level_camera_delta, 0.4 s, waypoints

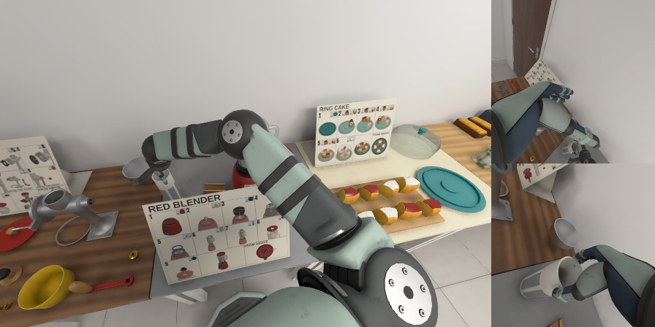R -310 530 403, 0 100 -1, -66 0 75, 58, tips 13 6 105, 19 78 107, 5 74 105, -8 34 50. L -439 16 180, 41 33 85, 90 -32 -31, 81, tips 13 10 103, 18 -89 104, 3 -89 105, -11 -90 102. Base. Head -28 49. Camera 709, 0 75 66, 100 0 0

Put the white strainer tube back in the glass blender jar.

R500493501501500500485t499512499i500501501m500490499r500501498 L500500500500500500500 B500500500 E500500
